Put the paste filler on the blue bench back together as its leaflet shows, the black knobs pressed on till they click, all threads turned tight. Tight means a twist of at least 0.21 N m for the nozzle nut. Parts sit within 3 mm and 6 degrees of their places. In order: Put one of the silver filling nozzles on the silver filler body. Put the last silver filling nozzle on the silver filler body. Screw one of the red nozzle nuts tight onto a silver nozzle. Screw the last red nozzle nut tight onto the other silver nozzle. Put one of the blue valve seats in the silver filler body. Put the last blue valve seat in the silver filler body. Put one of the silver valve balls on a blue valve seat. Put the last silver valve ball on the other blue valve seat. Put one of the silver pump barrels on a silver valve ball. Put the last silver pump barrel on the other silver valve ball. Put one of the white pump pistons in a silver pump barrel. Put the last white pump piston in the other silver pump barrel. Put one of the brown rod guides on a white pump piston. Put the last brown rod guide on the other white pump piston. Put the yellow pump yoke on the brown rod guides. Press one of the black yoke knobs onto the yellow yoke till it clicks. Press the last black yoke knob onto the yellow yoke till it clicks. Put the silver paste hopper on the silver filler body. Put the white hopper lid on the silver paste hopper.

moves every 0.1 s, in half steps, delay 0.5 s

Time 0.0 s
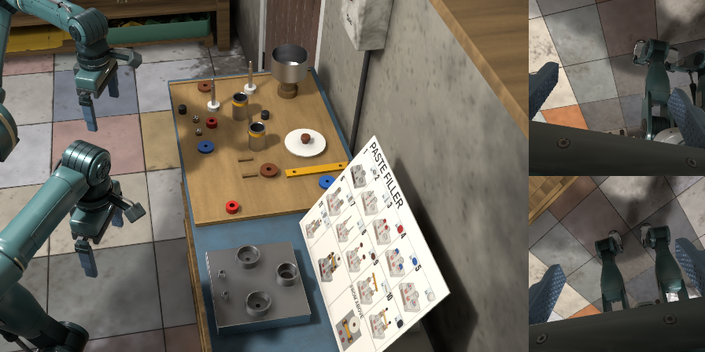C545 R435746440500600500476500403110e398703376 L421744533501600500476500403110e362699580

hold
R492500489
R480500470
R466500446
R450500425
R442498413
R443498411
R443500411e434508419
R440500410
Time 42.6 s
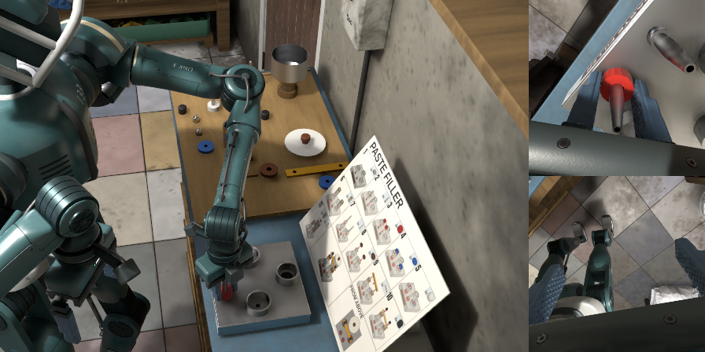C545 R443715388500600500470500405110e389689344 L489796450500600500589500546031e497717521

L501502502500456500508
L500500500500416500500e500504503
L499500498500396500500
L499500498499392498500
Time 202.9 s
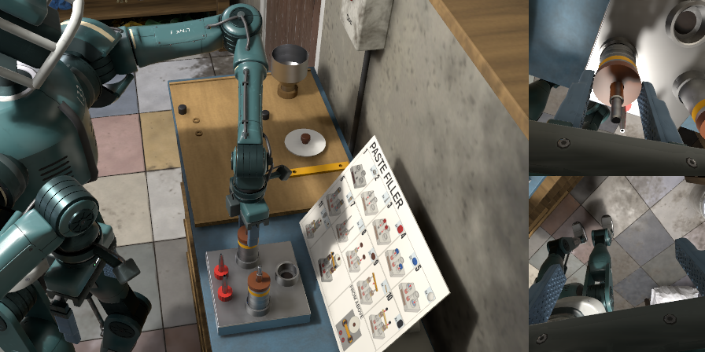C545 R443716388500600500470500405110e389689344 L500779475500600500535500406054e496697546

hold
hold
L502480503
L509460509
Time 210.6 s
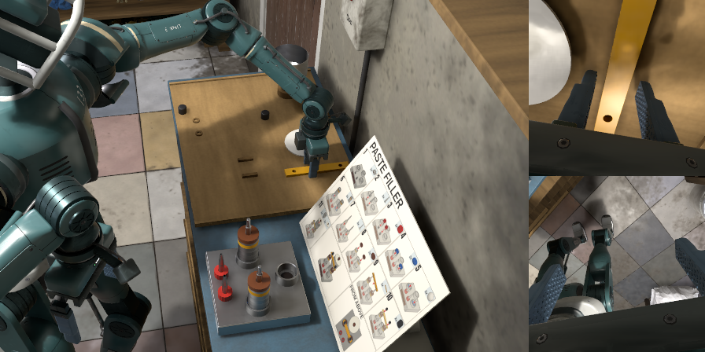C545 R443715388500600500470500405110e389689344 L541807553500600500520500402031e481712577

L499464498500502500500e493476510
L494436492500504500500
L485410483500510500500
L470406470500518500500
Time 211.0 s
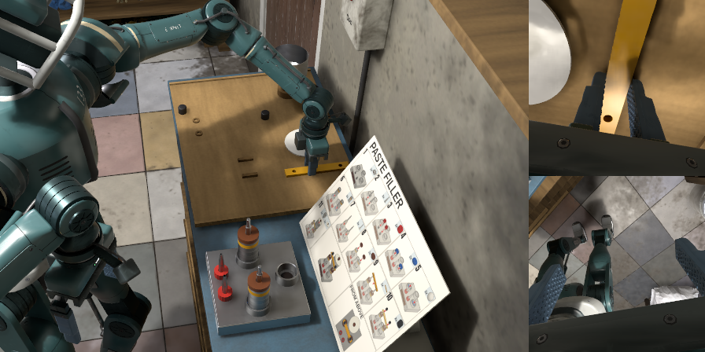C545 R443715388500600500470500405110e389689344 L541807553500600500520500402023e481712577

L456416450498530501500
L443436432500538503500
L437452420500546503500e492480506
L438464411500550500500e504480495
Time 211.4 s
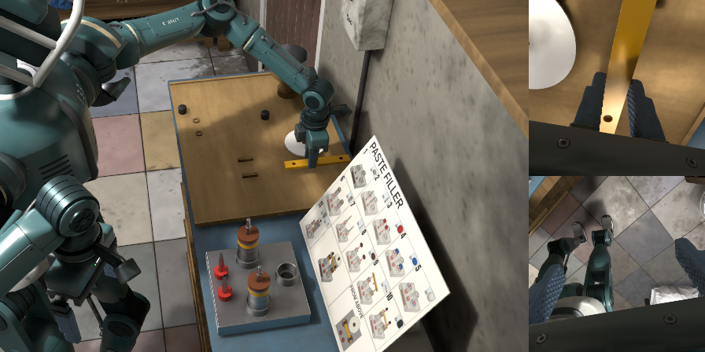C545 R443716388500600500470500405110e389689344 L540794552500600500517500401023e478706581

L446468406500552500500
L454468402498552501500
L459468399498552501500
L464468395498550501500e541478448
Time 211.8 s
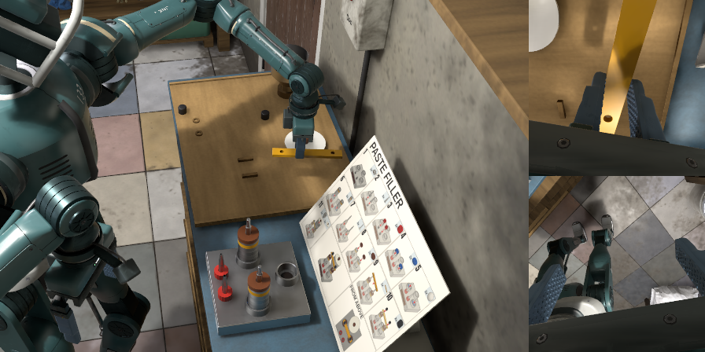C545 R443716388500600500470500405110e389689344 L529779539500600500490500401023e474701585

L466468396500550500500
L469468396500550500500
L472468397500550500500
L473468394498550501500e538478420
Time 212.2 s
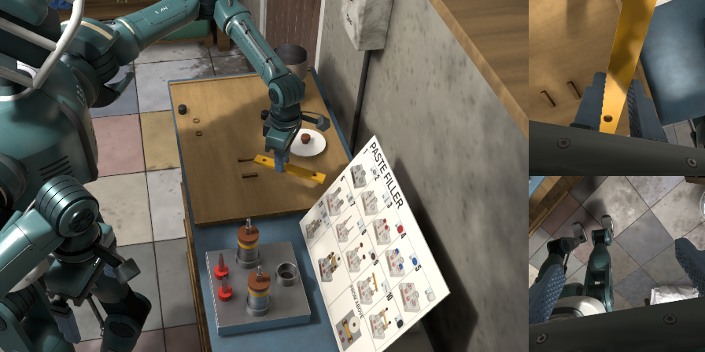C545 R443715388500600500470500405110e389689344 L518773518500600500453500412023e479698580

L473468394498550501500e535480415
L474470396498552501500e530482412
L473476394500552500500e526490407
L477494410499542498500e518496420
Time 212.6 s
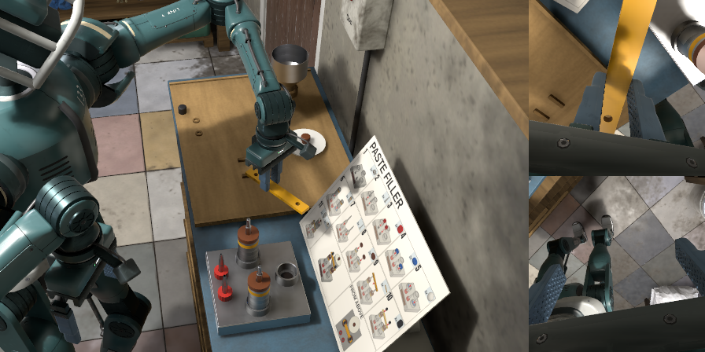C545 R443715388500600500470500405110e389689344 L511766496500600500424500435023e488694566

L484518440500528500500
L493526470498516501500
L497516490
hold
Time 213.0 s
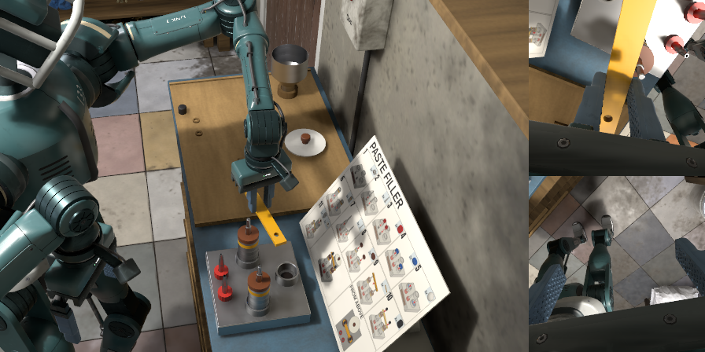C545 R443715388500600500470500405110e389689344 L505760473500600500405500468023e495690547

hold
hold
L501502502
L501506502
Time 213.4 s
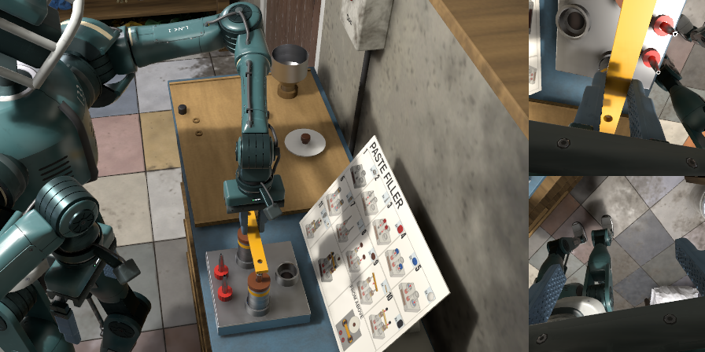C545 R443715388500600500470500405110e389689344 L502763465499600499402499482023e496692538

L501510502
L500510500
L500510500
L500512500
L500512500
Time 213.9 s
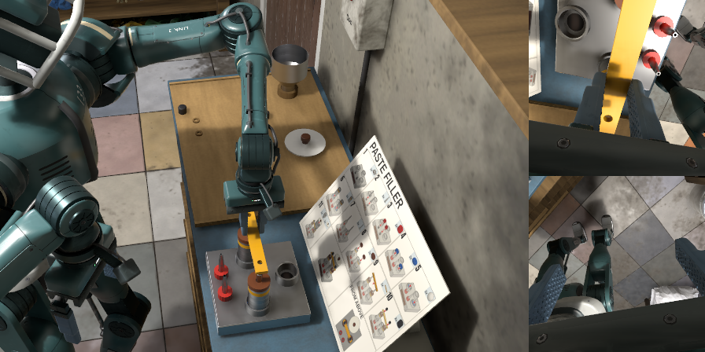C545 R443715388500600500470500405110e389689344 L502764465499600499402499482023e497692539

L500512500
L500510500
L500510500
L500512500
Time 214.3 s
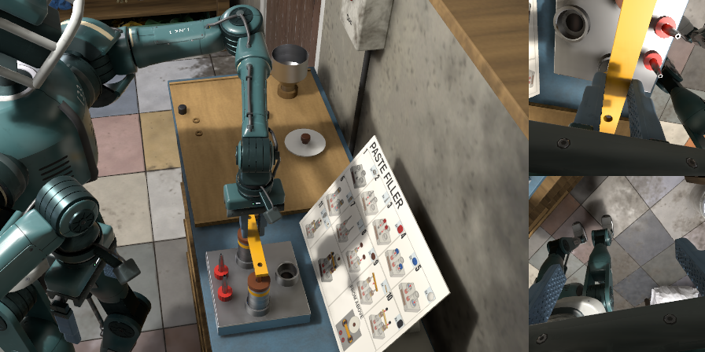C545 R443715388500600500470500405110e389689344 L503766465499600499402499482023e497693538

L500512500
L500510500
L500506500
hold
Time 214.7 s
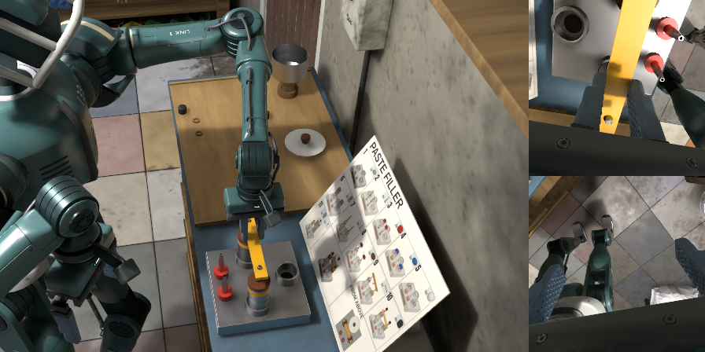C545 R443715388500600500470500405110e389689344 L503769465499600499402499482023e497695538

hold
L500500500
hold
hold
hold
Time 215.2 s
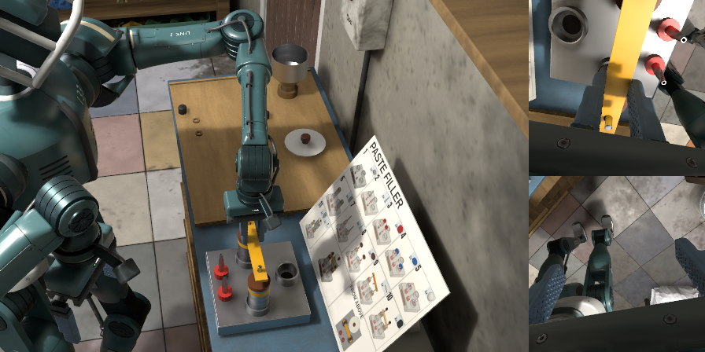C545 R443716388500600500470500405110e389689344 L503770465499600499402499482023e497696538

L500502500500500500517
hold
hold
L500502500
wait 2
L499478506
L497456517500496500500
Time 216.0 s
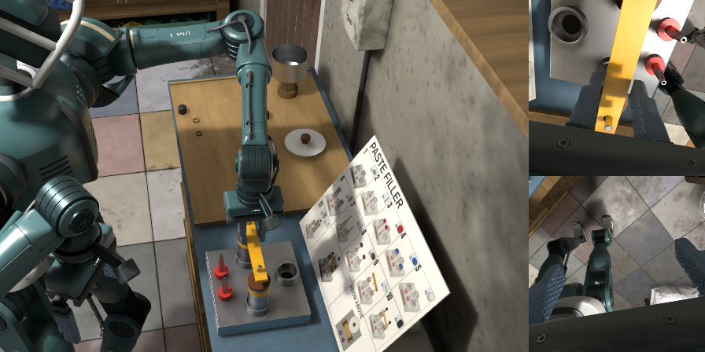C545 R443715388500600500470500405110e389689344 L502770465499600499402499482037e497696538

L492458550500488500500
L485476585500482500500
L484496603500480500500e470490601
L483510606500478500504
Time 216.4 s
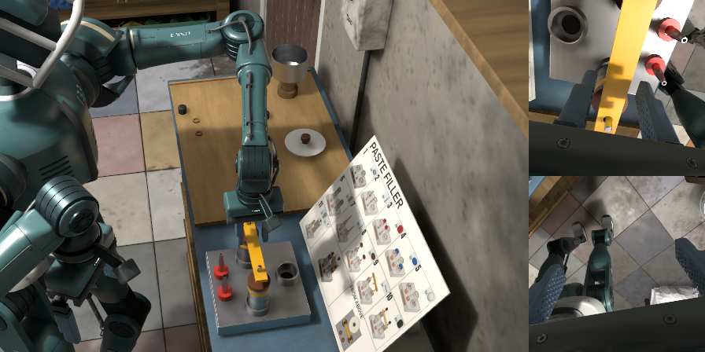C545 R443715388500600500470500405110e389689344 L502770465499600499402499482040e497695538

L486518607501478502500
L490520609501478502500
L494522608500478500500
L499522607500478500500
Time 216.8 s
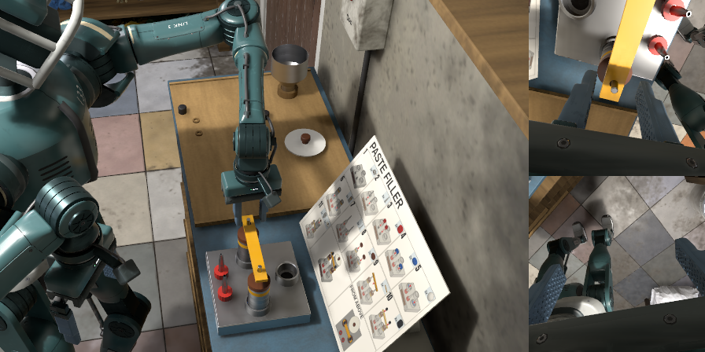C545 R443716388500600500470500405110e389689344 L501763478500600499404500473040e493692555

L503520606503478500500
L507520609503476500500e424518572
L510522606501476502500
L513522607500478500500
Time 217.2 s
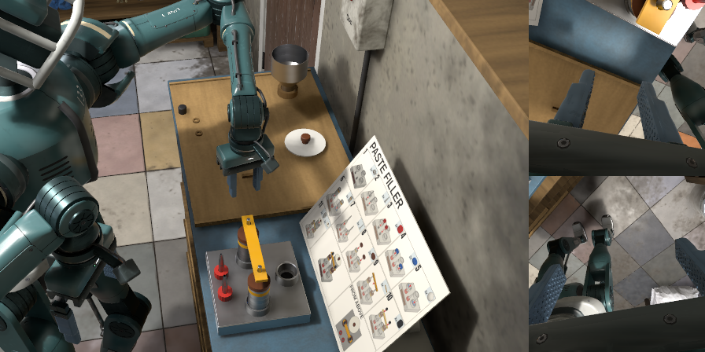C545 R443715388500600500470501405110e389689344 L498767501500600499410500457044e481696576

L515522605500478500500
L517520606502478499500
L517520606503478500500
L517520606503478500500
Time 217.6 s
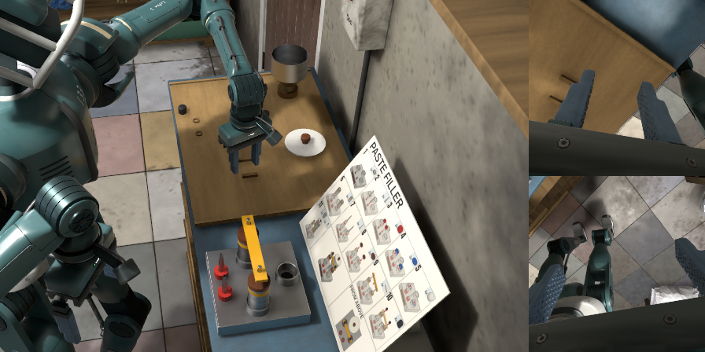C545 R443715388500600500470501405110e389689344 L500771524500600499418500442044e465701592

L517522606500476500500
L519522605500476500500
L520520606502478499500
L520520606502478499500
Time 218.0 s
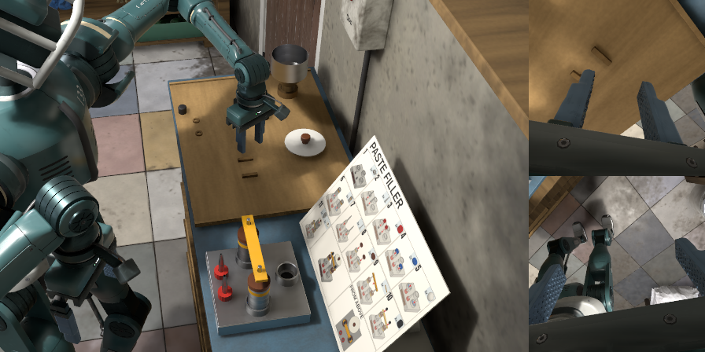C545 R443715388500600500470500405110e389689344 L503776547500600499429500430044e450706601

L519520605502478499500
L517520606502478499500
L519522605500478500500
L518522600501478502500
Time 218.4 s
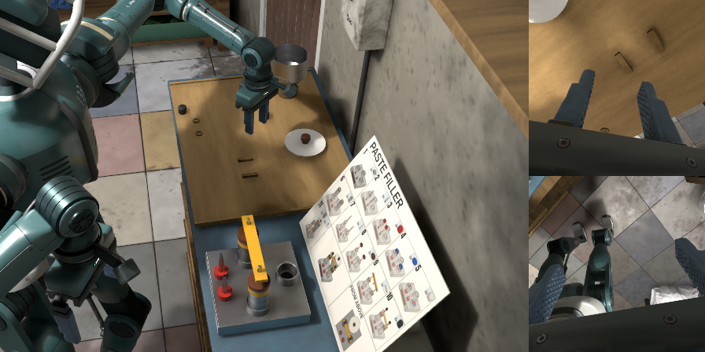C545 R443715388500600500470500405110e389689344 L507780570500600499442500419044e441707604

L514526577503484500500
L508528551502490499500
L505518524502494499500
L502506506502498499500
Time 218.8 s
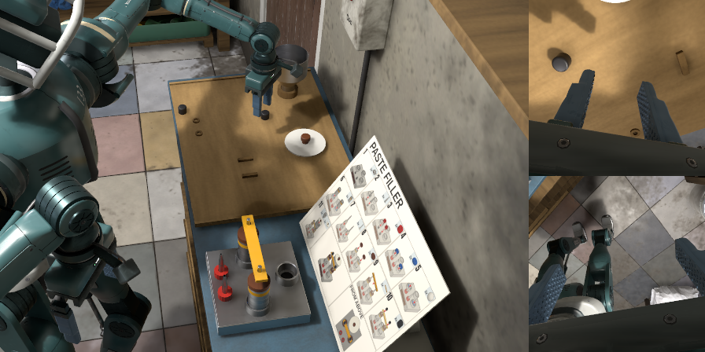C545 R443715388500600500470500405110e389689344 L511785593501600500456500410044e440707604

hold
hold
L499516498
L497532500
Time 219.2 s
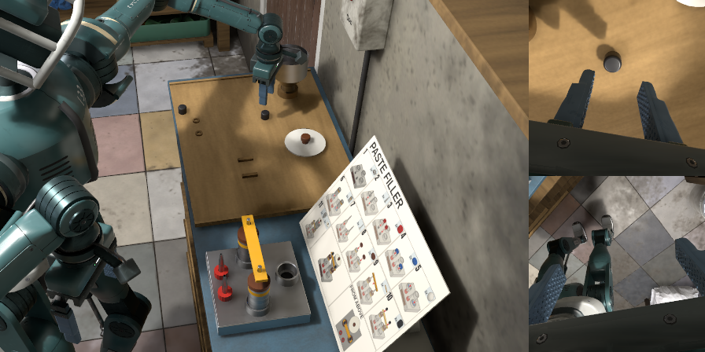C545 R443715388500600500470500405110e389689344 L514790607500600500466500406044e444707603

L497548500
L500556500
L500552500
L500540500
